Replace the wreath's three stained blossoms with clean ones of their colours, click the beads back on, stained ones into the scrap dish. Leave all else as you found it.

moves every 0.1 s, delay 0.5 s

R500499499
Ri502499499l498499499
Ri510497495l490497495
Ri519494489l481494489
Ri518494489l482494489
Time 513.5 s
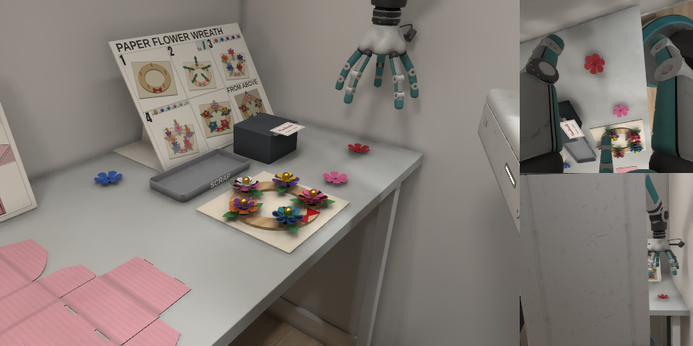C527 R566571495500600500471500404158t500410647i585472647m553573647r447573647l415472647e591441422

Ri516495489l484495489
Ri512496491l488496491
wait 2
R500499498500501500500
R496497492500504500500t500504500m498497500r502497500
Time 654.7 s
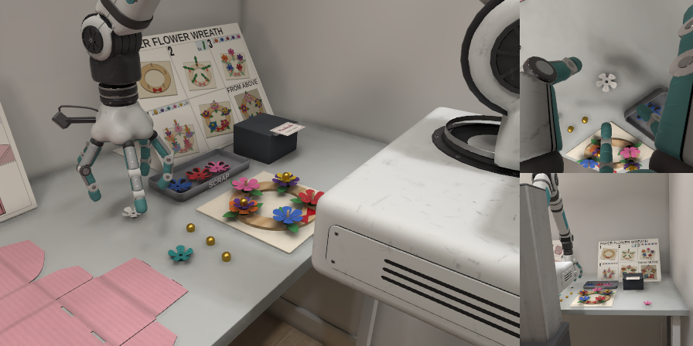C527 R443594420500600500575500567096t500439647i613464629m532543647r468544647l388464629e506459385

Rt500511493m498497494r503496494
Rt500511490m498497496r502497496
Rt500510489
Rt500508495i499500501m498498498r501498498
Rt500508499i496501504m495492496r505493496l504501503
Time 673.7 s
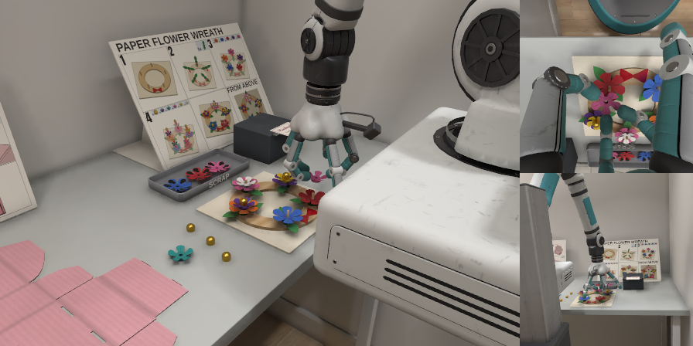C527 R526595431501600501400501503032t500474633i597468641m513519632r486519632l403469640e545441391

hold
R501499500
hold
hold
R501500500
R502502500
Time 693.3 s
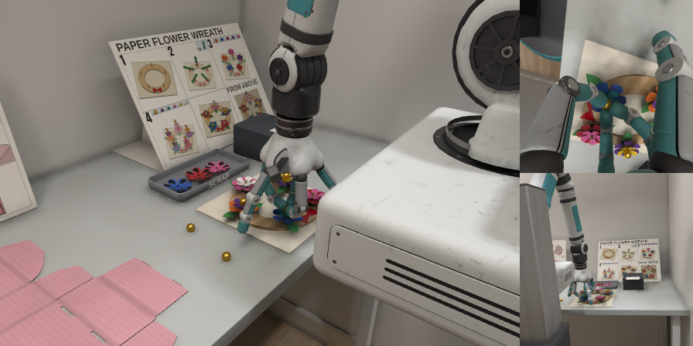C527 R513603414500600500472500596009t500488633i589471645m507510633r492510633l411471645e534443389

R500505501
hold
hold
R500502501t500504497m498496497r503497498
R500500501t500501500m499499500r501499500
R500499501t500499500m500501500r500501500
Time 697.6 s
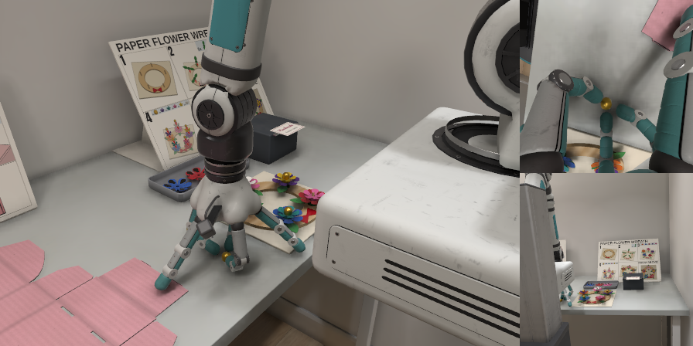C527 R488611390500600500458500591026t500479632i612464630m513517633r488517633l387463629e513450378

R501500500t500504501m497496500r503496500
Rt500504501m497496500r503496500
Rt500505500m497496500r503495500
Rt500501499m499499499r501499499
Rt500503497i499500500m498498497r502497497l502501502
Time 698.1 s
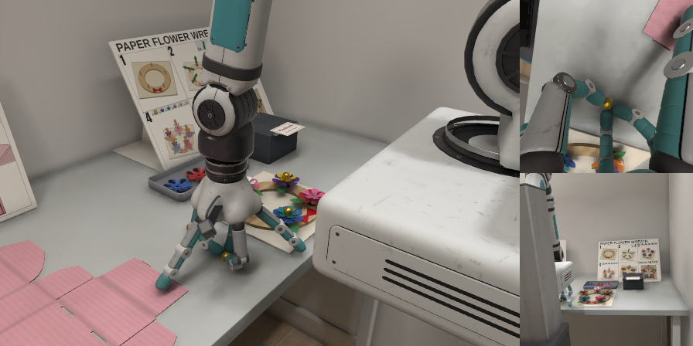C527 R488611390500600500458500591016t500484632i612464630m510513633r491513633l387463629e513450378

Ri497501502m498497496r502497496l505502504
Rt500505497i497501503r503496497l506502505
Ri498501502m497497498l506502505
R501497500t500505497i499500501r503496497l505501504
R501494500i497501502m497496497l506502504
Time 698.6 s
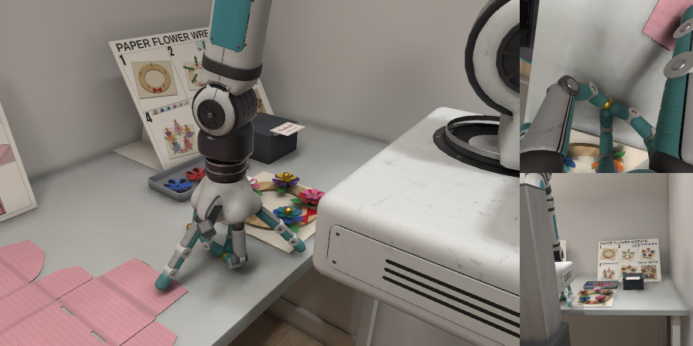C527 R488611390500600500458500591010t500487633i612464630m508511633r493510634l387463629e513450378

R502486501500498500500t500506496i496501503r504495496l506502504
R503476502500495500500t500506495i496501503m496495496r504495495l506502504
R509468509500488500500t500507495i494502504r504494495l506502504
R519462520500479500500l506502504
R528467530500474500500l506502504
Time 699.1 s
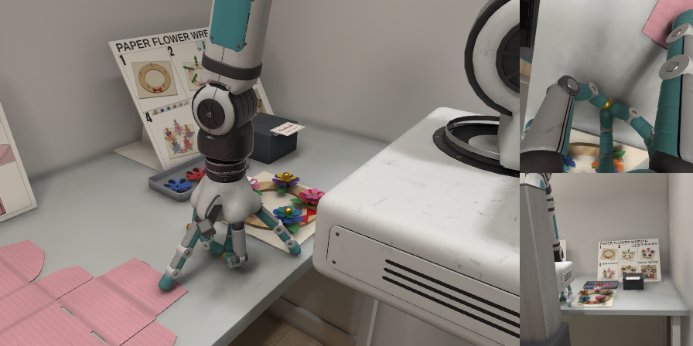C527 R488610390500600500458500591009t500487633i606465635m508510633r493510633l395466636e514450378

R534481537500471500500i496501503l506502503
R537492540500470500500i496502503l506502503
R538497541500469499500i497501502
R539500541501469499500i502500499
R541503541501470499500i502499498
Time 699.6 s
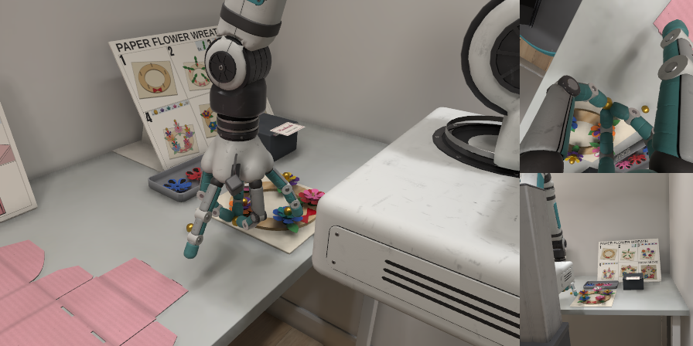C527 R493594396499600500437499578009t500488633i599468640m508510633r493510633l404469641e528440374

R541506540501472499500
R533512532501479499500
R522518522501487499500i497501501m495495496
R511517512i495502503
R504513504500499500500
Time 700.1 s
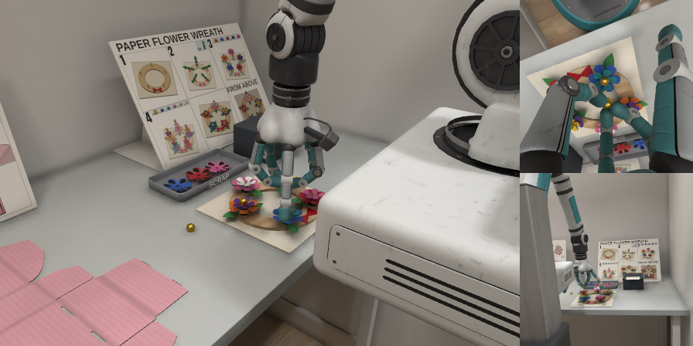C527 R516591420499600499403499525009t500488633i597469642m508510633r493510633l410471645e543438383

R501507500i495502502
hold
hold
hold
R501502500
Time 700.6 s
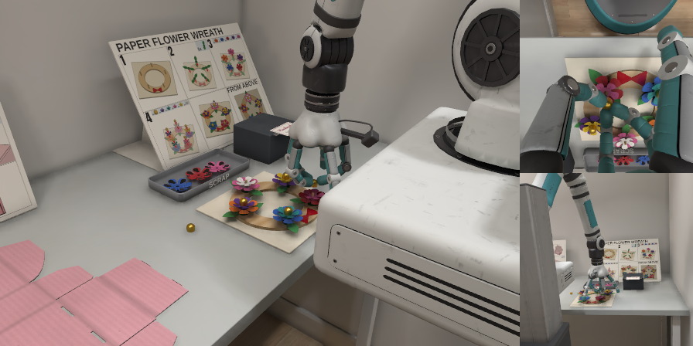C527 R526599431499600499400499503009t500488633i593470644m508510633r493510633l410471645e544443395

R501504500
R500505500
R500505500
R501504500
hold
hold
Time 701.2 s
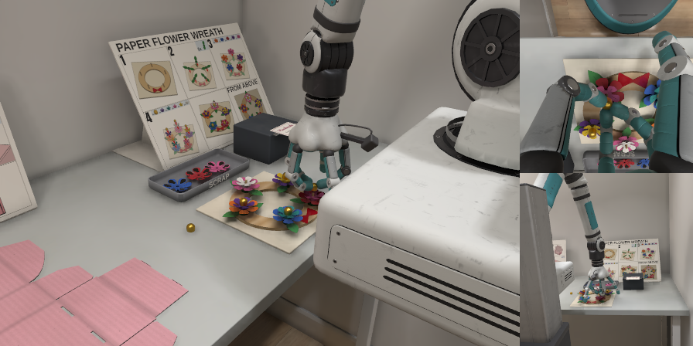C527 R526600431499600499400499503009t500488633i589471645m508510633r493510633l410471645e544444396

hold
R500500499
R500502498
R501503499
R501504499
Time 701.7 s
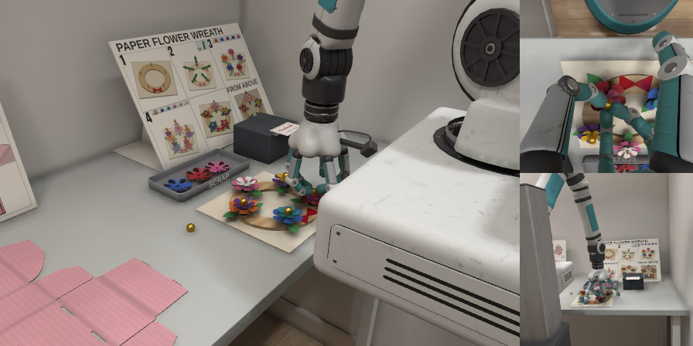C527 R526603431499600499400499503009t500488633i589471645m508510633r493510633l410471645e543445398

R500504499
R500504499
hold
hold
R500502499t500504498m497497498r503497498
R501501499t500501500m500499500r500499500
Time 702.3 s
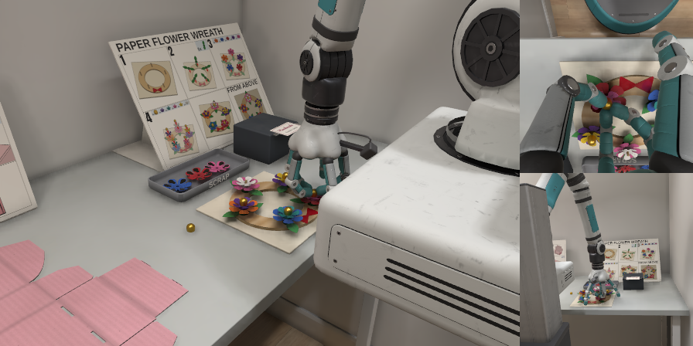C527 R526603431499600500400499503009t500487633i589471645m507510633r493510633l410471645e542446399

Rt500499500m500501500r500501500
Rm501501500r499501500
Rt500498500
R500500499t500498500m501501500r499501500
Rt500495501i502499499m503504500r497504500l498500499
Rt500495501r497505500
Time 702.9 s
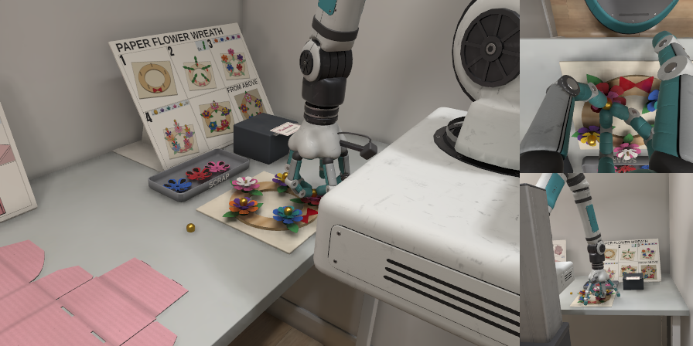C527 R526603431499600499400499503009t500487632i589471645m508511633r492510633l410471645e542446399

R501500500t500495500
Rm502503501r498504501
R501499500t500495501i505498497m503504501r497505501l495498497
R501496500t500494501i511496494m504505501r496506501l489496493
R500491499i513496492m504505500l487495492
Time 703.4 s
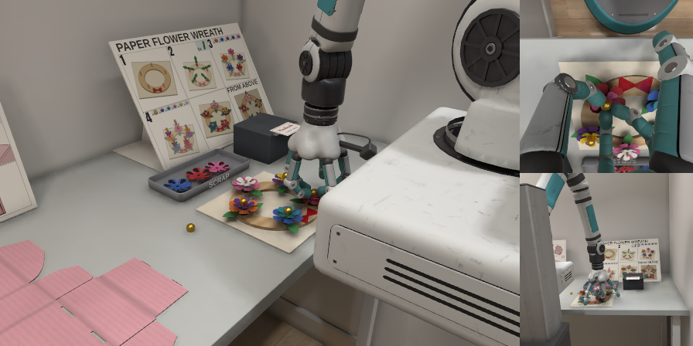C527 R526604431499600499400499503015t500484632i590471644m509512632r491512632l410471644e542446399

R496484498t500500501i514496490m501501500r499501500l485495490
R490478495t500503500i512496491m499499500r501498500l489496492
R477478490500499500500l492498494
R464481486l496499496
R453487483500499500500i501500499
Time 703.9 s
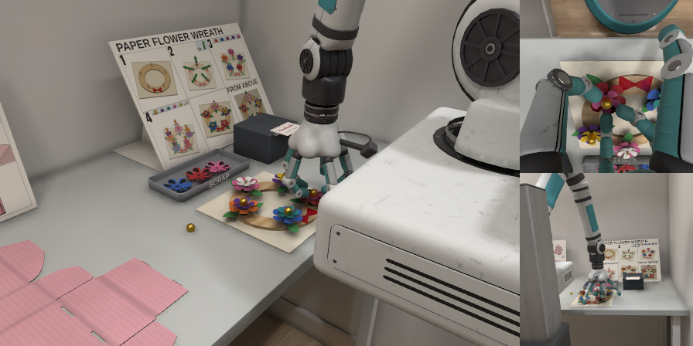C527 R526602431499600499400499503030t500476633i600467639m513518633r486519633l400468639e543444397

R447493480500499500500
R445498479500498500500
R444501479
R445506479499499501500
R447511479
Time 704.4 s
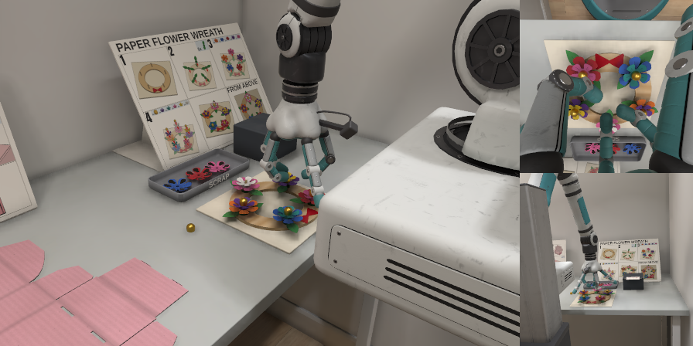C527 R510592425500600500400500502026t500479633i612463630m513517633r487517633l388464630e540440386

R458517483499499501500
R470521488
R484522493500499502500
R494519497
R499511500
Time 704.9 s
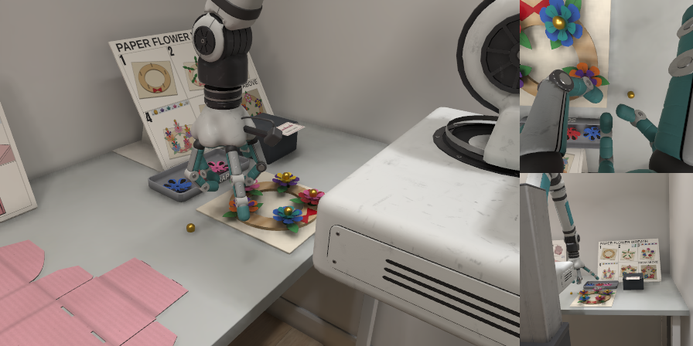C527 R480594413501600500400501499026t500479633i612464630m513517633r487517633l388464629e524445382

hold
hold
hold
hold
R502509501
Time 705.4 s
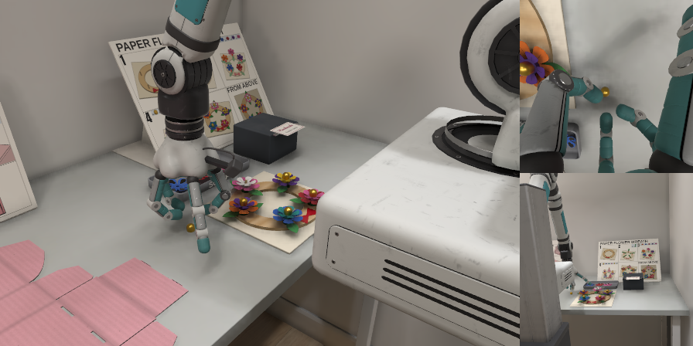C527 R470604410500600500400500498026t500479633i612464630m513517633r487517633l388464629e514452383

R503518501
R502516501
R501508501500500500500
R501503500
hold
hold
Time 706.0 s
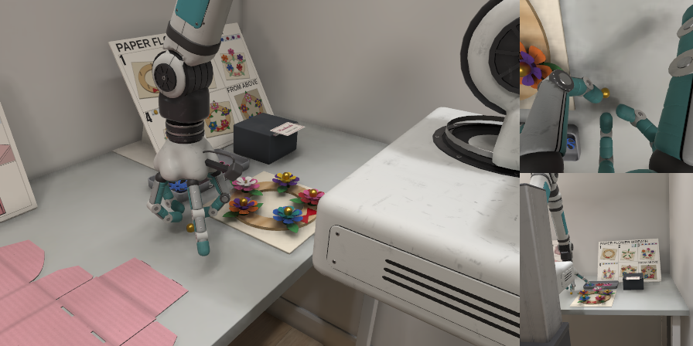C527 R471607410499600500400499498026t500479633i612464630m513517633r487517633l388464629e511455385

hold
Rt500503500m498497500r502497500
R500499501t500505500m497496500r503496500
Rm497496500r503496500
Rt500505500m497496500r503496500
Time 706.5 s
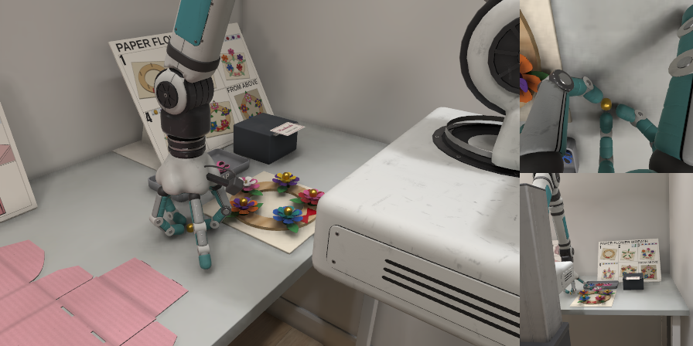C527 R471611410500600500400500498026t500479633i612464630m513517633r487517633l388464629e510457386

Rt500505500m497496500r503496500
Rt500505500m497496500r503496500
Rt500505500m497495499r504495499
Rt500501500m499499499r501499499
Rt500503497i499500501m498497497r502498497l501500501
Ri495501504m498497496r502497496l502501502
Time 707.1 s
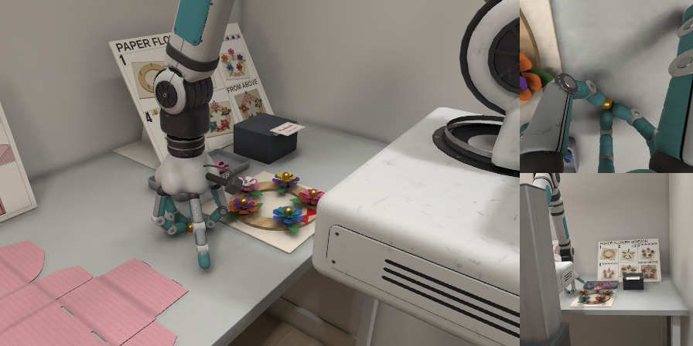C527 R470611410500600500400500498013t500486633i612464630m509512633r491512633l388464629e510457386

Rt500504497i494502505m497496497l504501503
Rt500505496i494502505r503496497l505501504
R501497500i494502505l505501504
R501493499t500506496i494502505m496495496l505502504
R502486500i494502504r504495497l506502504
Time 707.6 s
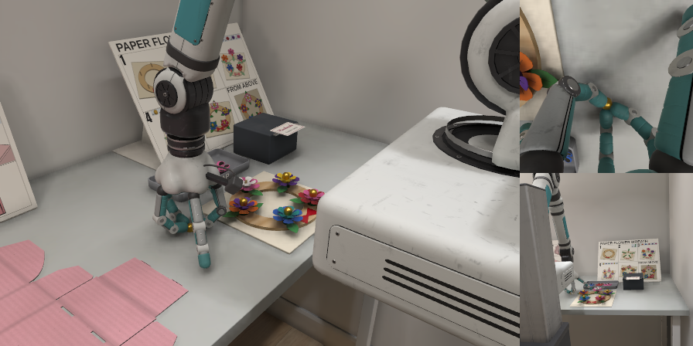C527 R470610410500600500400500498009t500488633i612464630m508511633r492510633l388464629e510457386

R503478503t500507495i494502504r504495496l506502504
R508470511500499500500i494502504l506502504
R516466521i493502504
R525470533500499500500l505501503
R533481542500498500500l505501503
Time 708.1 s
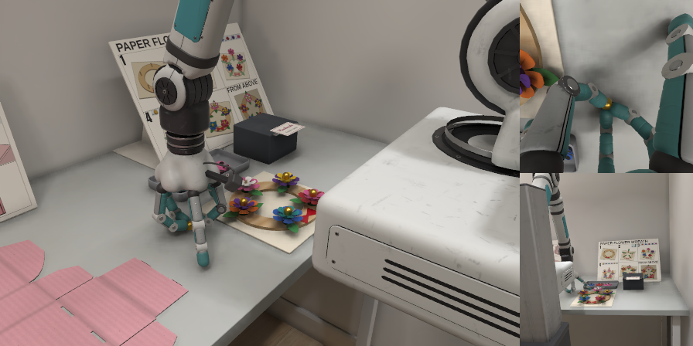C527 R470609410500600500400500498009t500488633i603467638m508510633r492510633l395466635e511456386

R536493546i496501502l504501503
R534502545500499499500i496502502l504502503
R529508538l504502503
R521514527l506502503
R512515515501499500500
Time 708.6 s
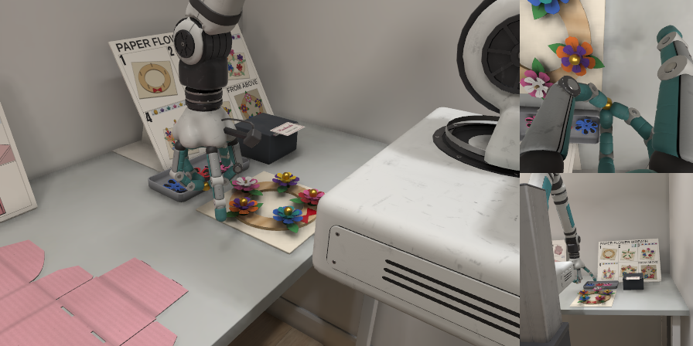C527 R481593424499600500400499496009t500488633i593469643m508510633r493510633l403468640e525446386

R506512505
R502507501
hold
hold
hold
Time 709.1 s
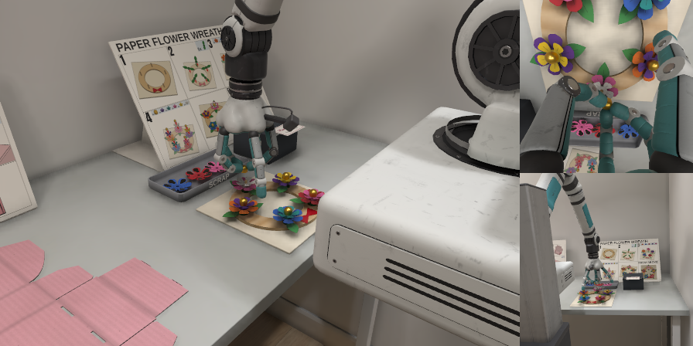C527 R494598442500600499400499494009t500488633i590471645m508510633r493510633l410471644e529450398

R500501500
R500503500
R500504500
R500504500
R501503500
hold
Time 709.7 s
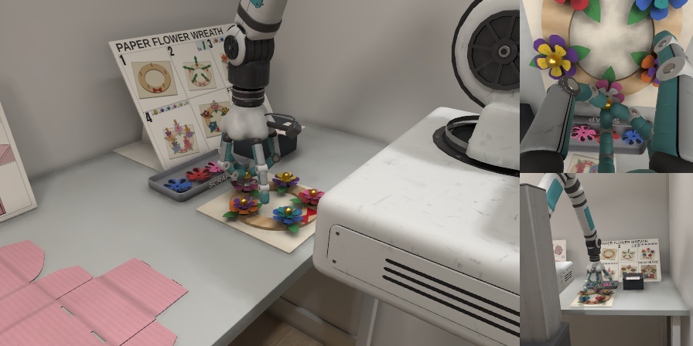C527 R494600442500600500400500494009t500488633i590471645m508510633r493510633l411471645e528451399

hold
hold
R500500500
R500502500
R501504499
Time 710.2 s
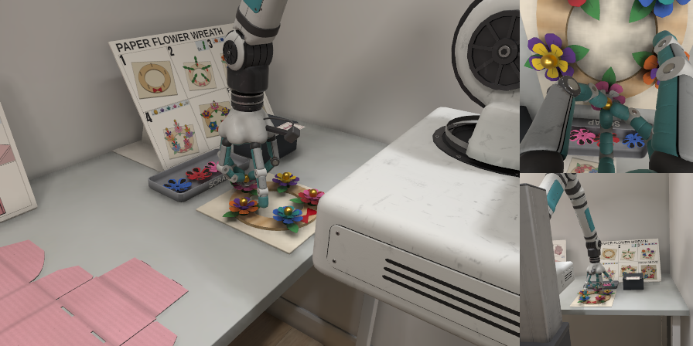C527 R494602442500600500400500494009t500488633i590471645m508510633r493510633l411471645e527453400

R501505499
R501504499
R500504499
hold
hold
R500502499t500504497m498497498r502497498
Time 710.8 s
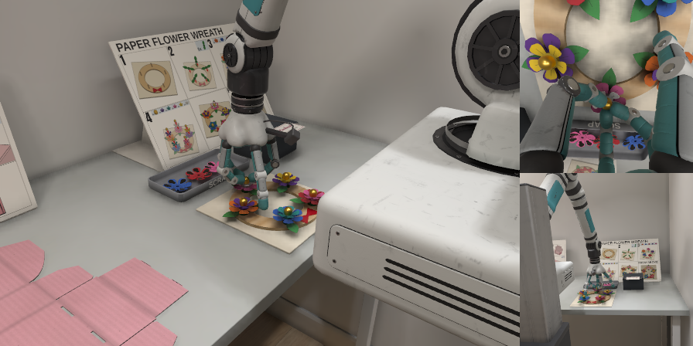C527 R494603442500600500400500494009t500488633i590471645m508510633r493510633l411471645e527453400

R500500499t500501500m500499500r500499500
Rt500499500m500501500r500501500
Rm501501500r499501500
R501500499t500499500m501502500r499502500
Rt500498500
Rt500496500m502503500r498503500
Rt500496500
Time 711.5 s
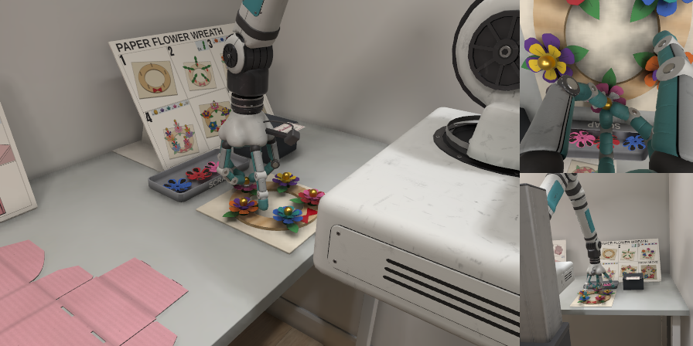C527 R494603442500600500400500494010t500487632i590471645m508510633r492510633l411471645e527454401

Rt500498500i505498497l494498497
hold
R501499500t500499500i507498496m502503500r498502500l493498496
R500495500t500495500i512496493m504506500r497505500l489497493
R500489500t500492500i514495491m505508500r495507500l486496491
R501481499t500489500i513496491m506508500r494509500l487496491
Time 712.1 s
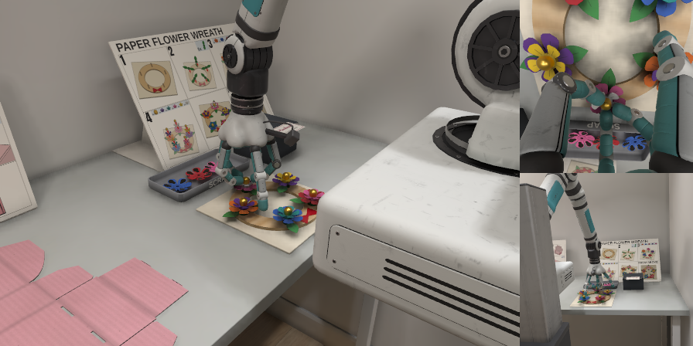C527 R494603442500600500400500494017t500483632i590471645m510513633r490513633l411471645e527454401

R502473498t500489501i508497493m506509501r493509501l491497493
R504464496t500489505i505498495m506509505r493510505l495498495
R506458493t500490508i503499497m507509509r493510509l497499497
R510456491t500491511m507509512r494509511l498499498
R514456488t500491509m507509509r494508508
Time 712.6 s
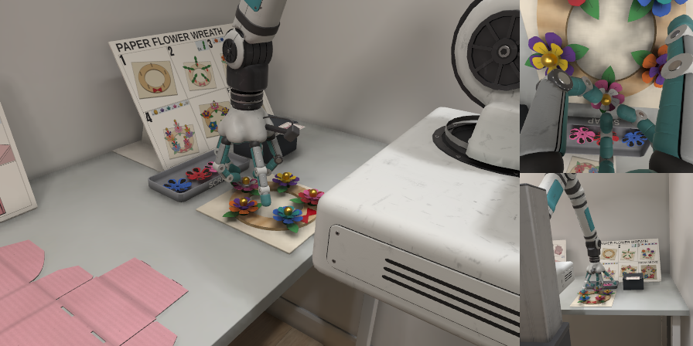C527 R494599442500600500400500494034t500475632i607465634m515521632r486520633l393466634e529451398

R516456486t500490505m506509505r493509505
R516457485t500490502i504499497m506509502r493509503
R516461485t500489501m507509501r493510502
R515465485t500488500i502499498m507510500r493510500
R512472488t500487501m507510500r493510500
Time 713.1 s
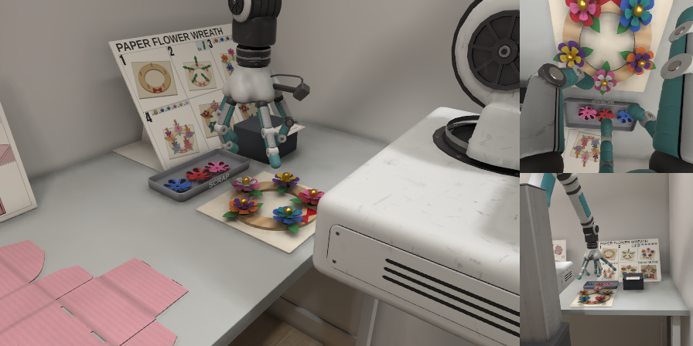C527 R498577438499600500400499494068t500459644i610464632m525535645r475534644l388464629e540439383

R508481492t500487500m507510500r493510500
R504491497t500488500m507509500r493510500
R502497500t500488500m507509500r493509500
Rt500489500m507509500r493509500
Rt500489500m507510500r493509500
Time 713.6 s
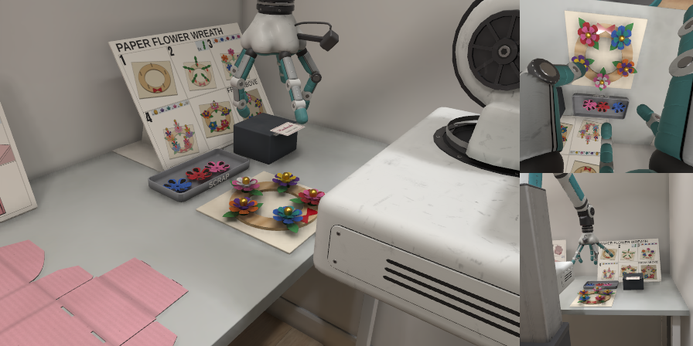C527 R506556430499600500400499494103t500441646i614463628m535548647r465548647l387463629e555431366

Rt500489500m507510500r493509500
Rt500491500m507509499r493509499
Rt500492500m505507499r495507499
Rt500495500
Rm501502500r499502500
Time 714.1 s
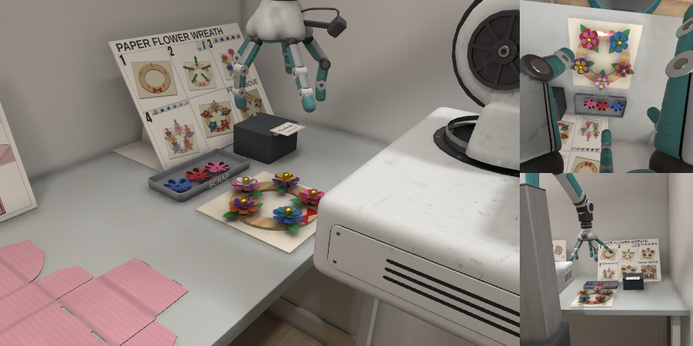C527 R507554429500600500400500494135t500424647i613463629m545561647r455561647l387463629e556431364

hold
hold
hold
hold
hold
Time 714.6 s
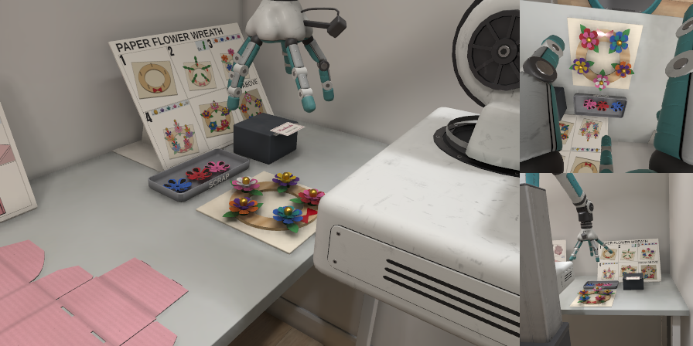C527 R507554429500600500400500494158t500410647i613463629m553573646r447573646l387463629e556431364

hold
hold
hold
hold
hold
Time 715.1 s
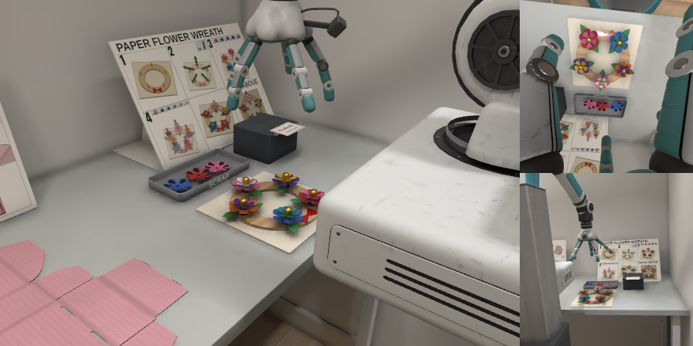C527 R507554429500600500400500494158t500410647i613463629m553573646r447573646l387463629e556431364

hold
hold
hold
hold
hold
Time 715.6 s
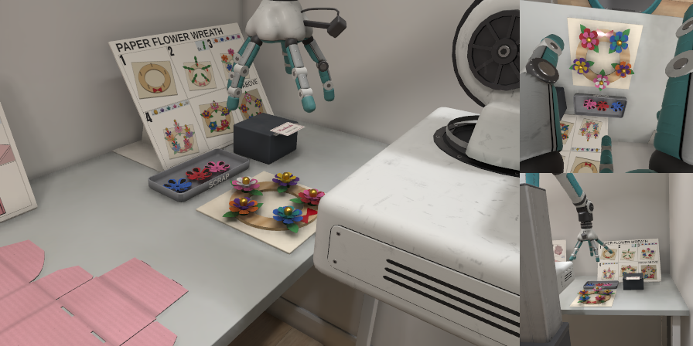C527 R507554429500600500400500494158t500410647i613463629m553573646r447573646l387463629e556431364

done
